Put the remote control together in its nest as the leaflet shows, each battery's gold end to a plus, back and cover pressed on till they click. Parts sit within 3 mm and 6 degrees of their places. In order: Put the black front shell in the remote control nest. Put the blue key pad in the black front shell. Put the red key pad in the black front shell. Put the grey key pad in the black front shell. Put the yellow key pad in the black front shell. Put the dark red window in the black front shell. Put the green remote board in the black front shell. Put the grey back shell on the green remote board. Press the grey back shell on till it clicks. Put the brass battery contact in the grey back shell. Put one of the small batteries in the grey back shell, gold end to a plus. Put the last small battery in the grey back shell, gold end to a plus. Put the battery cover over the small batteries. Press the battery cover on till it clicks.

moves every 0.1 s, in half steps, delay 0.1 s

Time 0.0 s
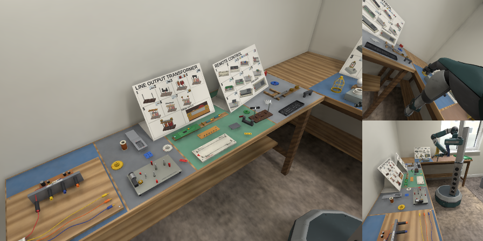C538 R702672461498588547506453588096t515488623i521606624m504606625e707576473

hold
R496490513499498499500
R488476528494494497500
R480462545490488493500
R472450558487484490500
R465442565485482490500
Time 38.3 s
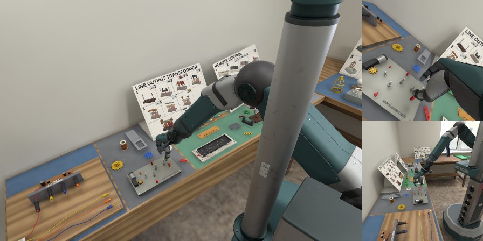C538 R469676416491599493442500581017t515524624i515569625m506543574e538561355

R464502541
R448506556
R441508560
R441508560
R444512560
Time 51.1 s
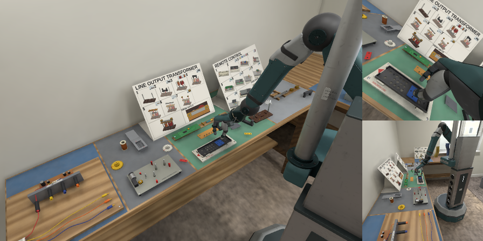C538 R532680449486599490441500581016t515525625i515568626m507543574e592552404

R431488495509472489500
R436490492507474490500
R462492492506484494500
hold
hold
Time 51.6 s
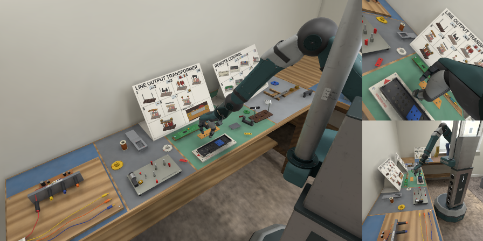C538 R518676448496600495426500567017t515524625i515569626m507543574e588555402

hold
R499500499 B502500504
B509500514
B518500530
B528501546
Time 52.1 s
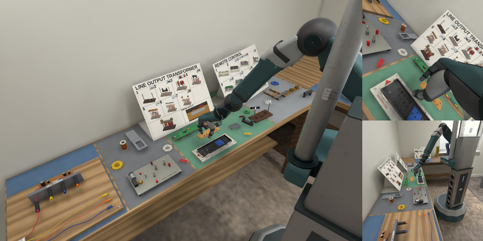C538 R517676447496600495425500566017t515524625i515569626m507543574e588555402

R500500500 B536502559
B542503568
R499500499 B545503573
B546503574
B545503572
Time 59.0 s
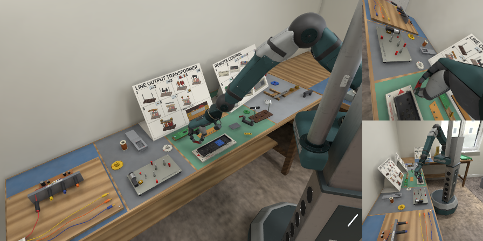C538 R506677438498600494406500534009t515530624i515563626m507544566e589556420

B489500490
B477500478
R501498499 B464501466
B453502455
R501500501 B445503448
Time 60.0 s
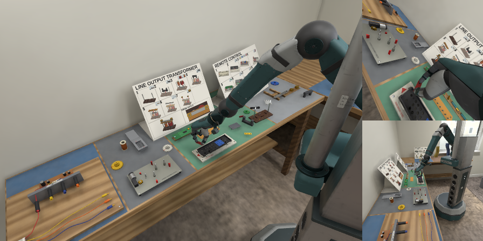C538 R510676435496600495418500558009t515530624i515563626m507544566e585555397

B441503447
B449502455
B459502463
B471501473
R501500501 B483501486
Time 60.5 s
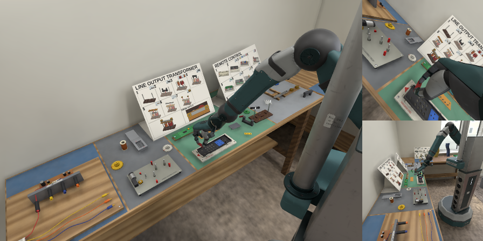C538 R511676433496600496430500572009t515530624i515563626m507544566e578555382

R499500499
hold
hold
hold
hold
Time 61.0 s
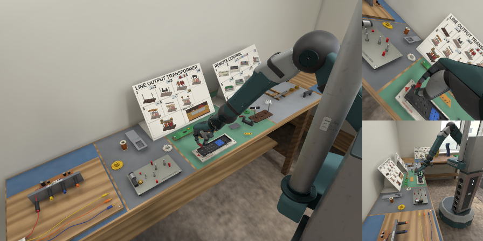C538 R511677432495600496432500573009t515530624i515563626m507544566e576556379

R514504511497510503500 B500500500
R525512523493518507500
R525528523494522508500
R520542517494518508500
R508550509
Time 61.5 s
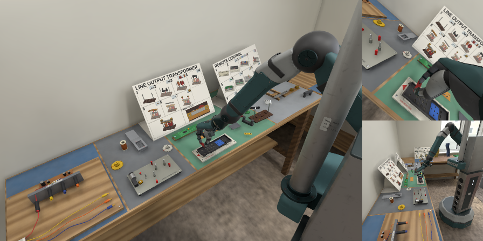C538 R514679435491599493440500580009t515530624i515563626m507544566e577557382

R500544503
R497528497
hold
hold
hold
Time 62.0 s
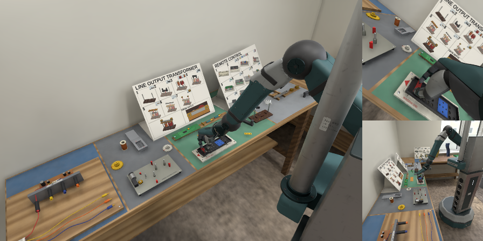C538 R514688436489599492443500582009t515530624i515563626m507544566e574563385

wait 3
R499500499
R497500497
R497502497
R500504497
R501504499
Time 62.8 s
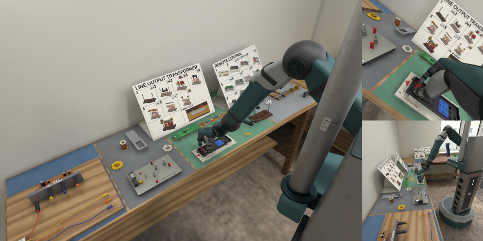C538 R514688436488599492443500582009t515530624i515563626m507544566e574563385

R501504499
R501504499
hold
R500502500
hold
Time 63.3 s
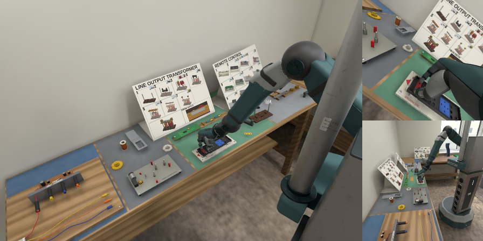C538 R514689436488599492443500582009t515530624i515563626m507544566e574563385

hold
Ri501495499m500500501
Rt500503499i500497499m500500502
Rt500500499i500501500m500499504
Rt500497500i500503500m499500507
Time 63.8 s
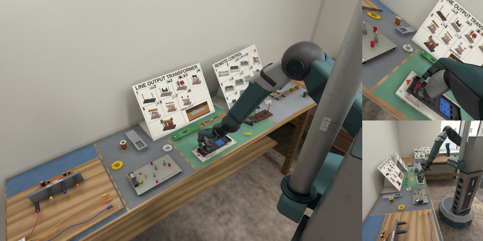C538 R514689436488599492443500582009t515530624i515563626m507543568e574564385

Ri500504500
Ri500503500
Rt500497501
Rt500496501i499503500
hold
Rt500495500i499503500
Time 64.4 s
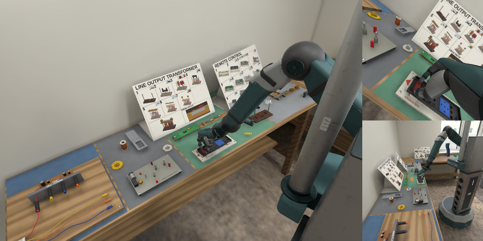C538 R514689436488599492443500582011t515529624i516565625m506543574e574563385

R501498499i499504501
R503490500
R503480500t500495501
R500470500t500497501i500501500
R499466499t500501500i500499499
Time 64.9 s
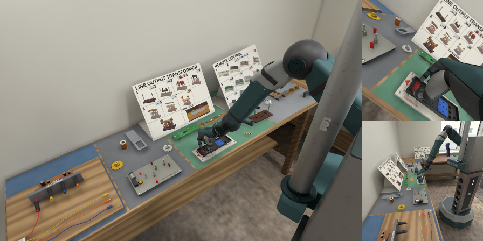C538 R514687436488599492443500582018t515524624i515569626m506544574e575561384

R499476499t500503500i500498500
Ri500499500
hold
hold
hold
R497486500499504504500t500490500i500510500
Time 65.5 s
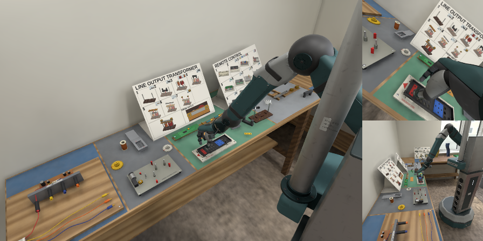C538 R514683436488599492443500582014t515526625i515567625m506543574e576559383

R491472503497510508500
R484470504496514513500
R479476504494518517500
R473482504493522521500
R472482505491524523500
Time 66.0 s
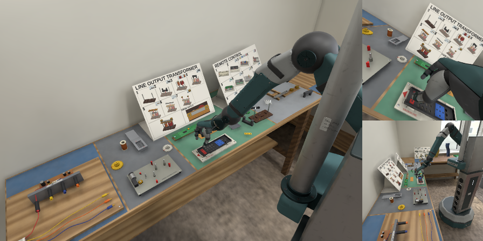C538 R510677436477597490453498588029t515517625i515577625m506543574e577557382

R473484504490524524500
R473484504491522525500
R472486502491522525500
R472484502490520524500
R475486503490518521500
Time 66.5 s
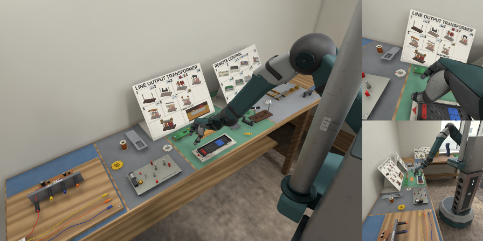C538 R502672438455588489472497596029t515516625i515577625m506543574e576557381

R482488501491516520500
R490494501496510513500
R497498500
hold
R500500500500500500500
hold
B505500498
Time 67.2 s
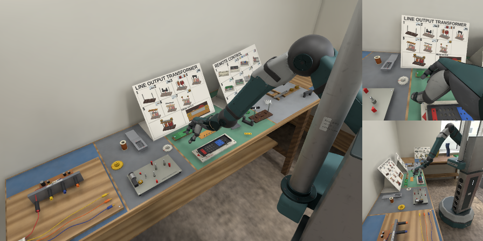C538 R498670438444582490481500598029t515516625i515577625m506543574e575558381

B513500494
B523500490
B533500485
B542499481
B549499477
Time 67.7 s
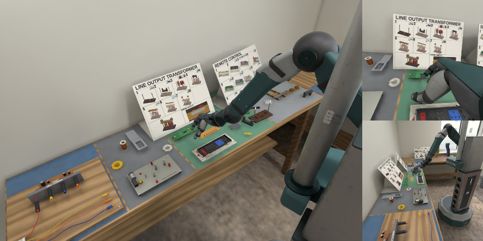C538 R506670447444582491483500599029t515516625i515577625m506543574e582558388

B556499476
B562499474
B567498471
B570498469
R503498500 B573498470
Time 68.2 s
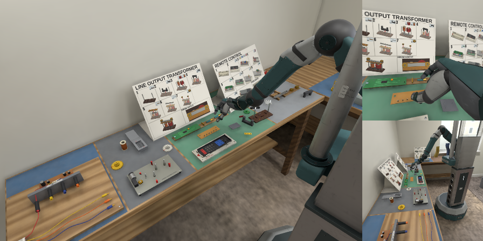C538 R538670478443582496492500600029t515516625i515577625m506543574e608558412

B573498470
B572498469
B570498470
B567498472
B562498474
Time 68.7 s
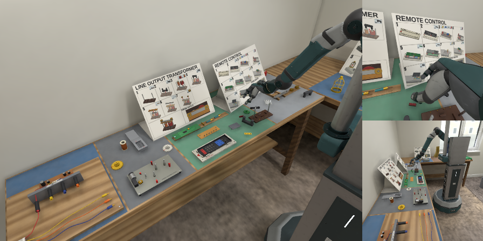C538 R582670512443582502504500600029t515516625i515577625m506543574e644558439

B556499477
R499500499 B549499481
B541499483
B532499486
B522499491
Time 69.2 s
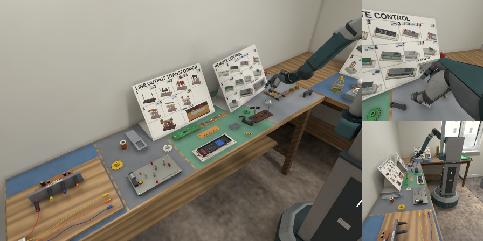C538 R617670534443582507512500599029t515516625i515577625m506543574e672558456

B513500496
hold
hold
hold
hold
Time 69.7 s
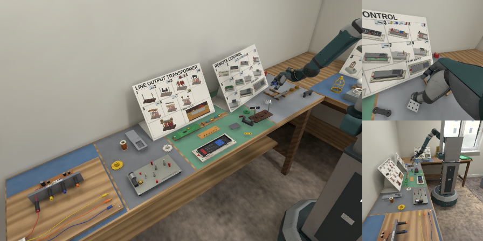C538 R624670539444582508513500599029t515516625i515577625m506543574e679558460

hold
hold
hold
R497524497
R496548496
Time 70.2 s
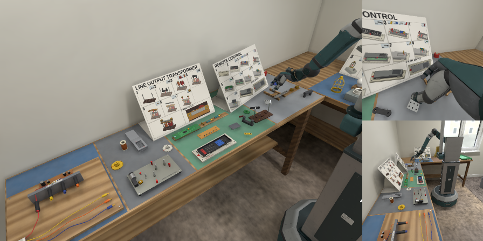C538 R624670539444582508513500599029t515516625i515577625m506543574e679558460

R493562496
R492556497501500501500
R493548498
R494540500
R497524500500500500500
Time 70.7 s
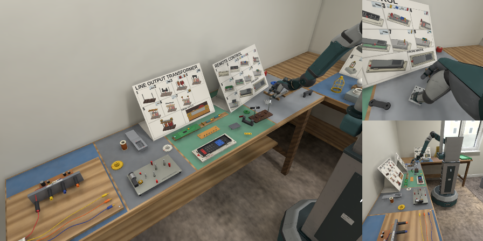C538 R622685538443582508513500599029t515516625i515577625m506543574e674569466

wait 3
R500500500
hold
hold
R497512500500498500500
R492524500
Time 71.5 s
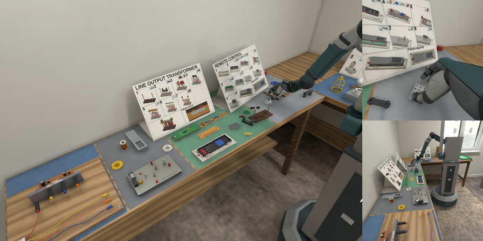C538 R622686538443582508513500599029t515516625i515577625m506543574e674570466

R492528500
R494524500
R499520499
R500516500
R500510500
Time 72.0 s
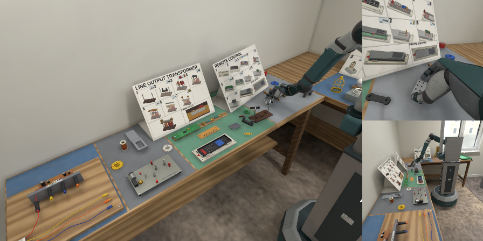C538 R621693538443582507512500599029t515516625i515577625m506543574e672575468

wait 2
Rt500501500i500495500
hold
Ri500495500
Rt500504500i500498500
Rt500507499i500495499m500500498
Rt500507499i500495499m500500497
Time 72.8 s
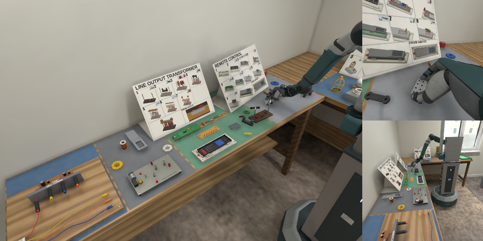C538 R621694538443582507512500599026t515517625i515574626m506543574e672576468

Rt500505499m500500497
Rm500500497
Rm500500497
R500500500
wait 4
R500498500
R500492500
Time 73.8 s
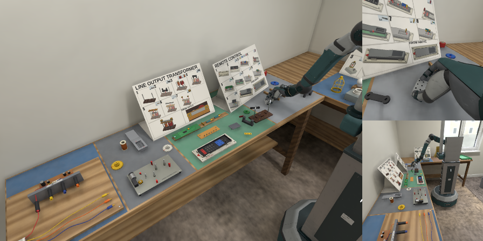C538 R621694538443582507512500599021t516522624i515571625m506543568e672576468

R501484499
R501476499
R500470500
R500466500
R501464499
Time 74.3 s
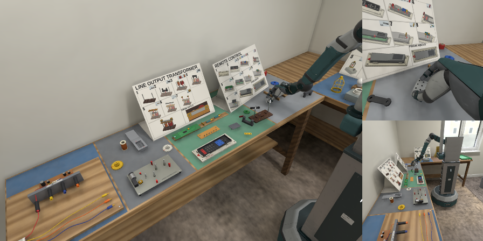C538 R621689538443582507512500599021t516522624i515571625m506543568e673572467

R501476499
R500490500
hold
hold
R506480506
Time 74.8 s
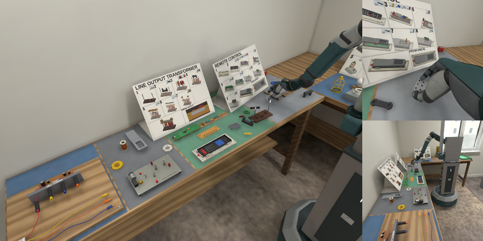C538 R621684538443582507512500599021t516522624i515571625m506543568e674569465

R517460514500504500500
R539456529499508499500
R563462542499512499500
R580468550500516500500
R588468553500518500500
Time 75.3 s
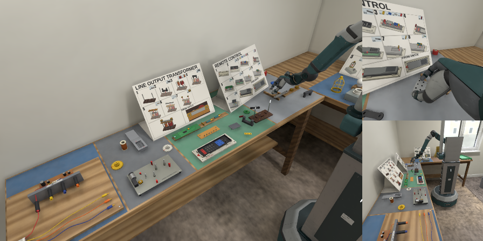C538 R630676545444582511519500598021t516522624i515571625m506543568e681562465

R594472551500518500500
R598474549501518499500
R600476545501518499500
R601474544500518500500
R601474541500518500500
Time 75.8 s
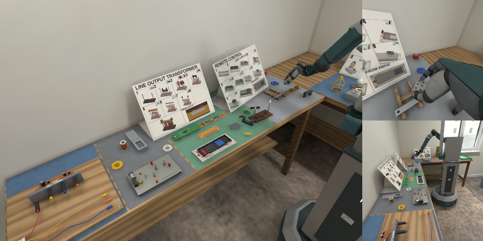C538 R655669557447582520534500594021t516522624i515571625m506543568e693559466

R600476537499518499500
R594476531500516497500
R582478524501514499500
R552486513
hold
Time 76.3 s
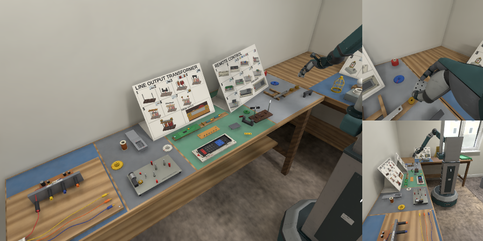C538 R676663565450582526546500589021t516522624i515571625m506543568e701556466

hold
hold
R503500500 B499500500
B496500500
B492500500
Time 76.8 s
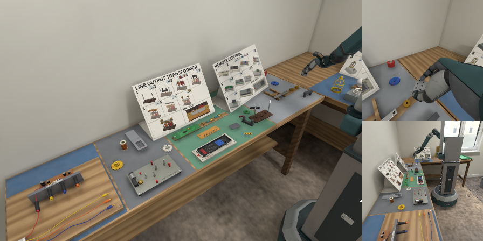C538 R678663566451583527547499588021t516522624i515571625m506543568e702556466

B487500500
B482500500
B477500500
B473500499
B468500499
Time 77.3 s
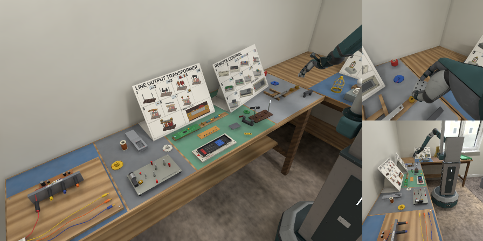C538 R671663561451583527548499588021t516522624i515571625m506543568e693556461

B464500499
B460500499
B456500499
B452500499
B449500499
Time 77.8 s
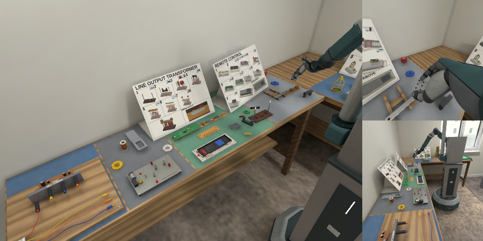C538 R656663553451583528548499588021t516522624i515571625m506543568e679556453

B445500498
B441500498
B438500498
B436500498
B433500498
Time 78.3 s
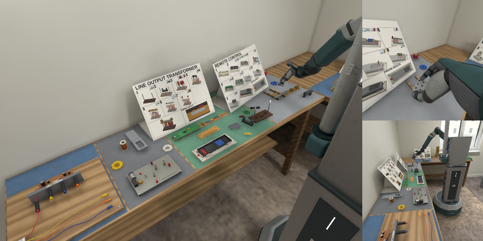C538 R632663538451583528548499588021t516522624i515571625m506543568e655556438

B431500498
B428500498
B427500497
B425500497
B424500497
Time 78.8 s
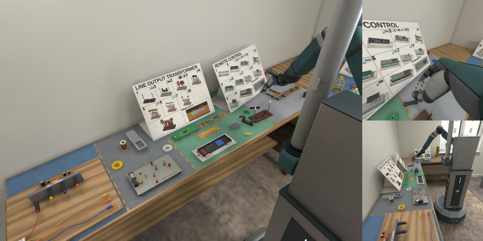C538 R602663520451583528549499587021t516522624i515571625m506543568e624556420

B422500497
B422500497
B421500497
B421500498
B420500498
